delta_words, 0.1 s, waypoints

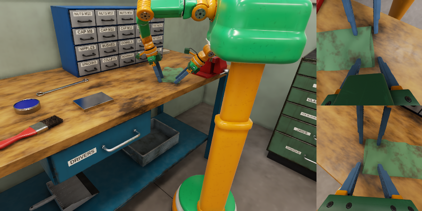R 120 397 1038, -63 76 18, 20 -7 98, 47. L 30 397 1053, 37 93 -3, -20 5 -98, 48. Camera 1293, 2 48 88, 100 -4 0

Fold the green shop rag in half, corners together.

R down 5 tipaway 0 close 6 L left 2 down 4 away 1 tipaway 0 close 6
